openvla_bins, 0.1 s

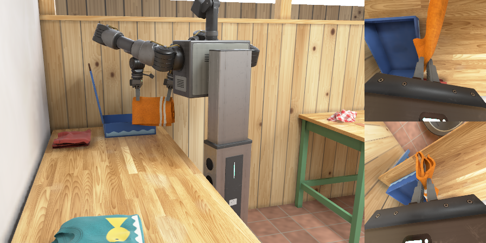R -84 -137 2018, -21 94 27, -2 27 -96, 9. L -265 -139 2019, -1 96 28, -1 28 -96, 9. Base. Camera 590, 0 -97 -24

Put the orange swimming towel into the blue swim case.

128 128 128 128 127 128 12 128 128 128 128 127 128 12 144 128 138
